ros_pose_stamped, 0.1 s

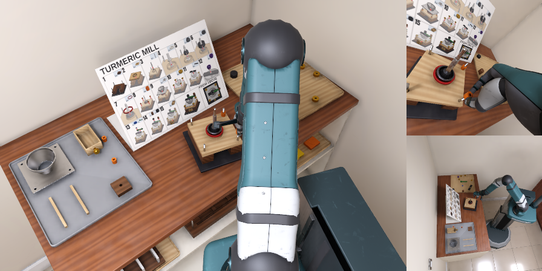R -101 -506 122, 0 -1 -100, -34 -94 1, 4, tips 15 33 124, 16 60 125, 6 44 67. Base. Camera 205 178 1029, -16 -60 -78, -96 28 -1
pose: {position: {x: -0.1010, y: -0.5060, z: 0.1217}, orientation: {x: 0.985, y: -0.172, z: 0.002, w: 0.007}}
gripper: {position: 0.0036}
thumb: {thumb_x: 0.0151, thumb_y: 0.0333, thumb_z: 0.1241}
index: {index_x: 0.0161, index_y: 0.0597, index_z: 0.1255}
middle: {middle_x: 0.0062, middle_y: 0.0440, middle_z: 0.0670}
base: {forward: 0.0000, left: 0.0000, turn_left: 0.000}

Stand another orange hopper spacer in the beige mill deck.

pose: {position: {x: -0.1019, y: -0.5055, z: 0.1196}, orientation: {x: 0.986, y: -0.169, z: -0.001, w: 0.010}}
gripper: {position: 0.0005}
thumb: {thumb_x: 0.0158, thumb_y: 0.0373, thumb_z: 0.1231}
index: {index_x: 0.0166, index_y: 0.0556, index_z: 0.1243}
middle: {middle_x: 0.0059, middle_y: 0.0440, middle_z: 0.0674}
